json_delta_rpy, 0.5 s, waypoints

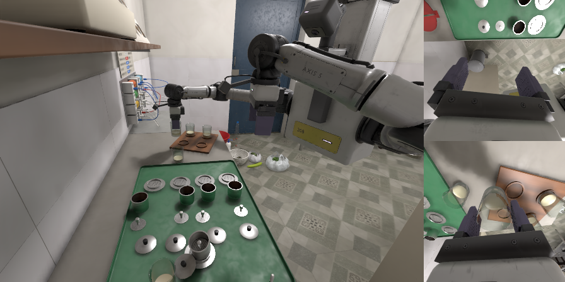R 516 -503 959, 0 0 -100, -33 -94 0, 59. L 475 71 1153, 0 0 -100, -52 -86 0, 94. Base. Camera 825 437 1329, -44 -79 -43, -88 48 2

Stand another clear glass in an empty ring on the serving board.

{"right": {"position": {"x": -53.7, "y": -45.4, "z": -35.8}, "rotation": {"roll": 0.1, "pitch": 0.2, "yaw": 0.0}, "grip": 0.53}, "left": {"position": {"x": -0.2, "y": 0.0, "z": -0.1}}}
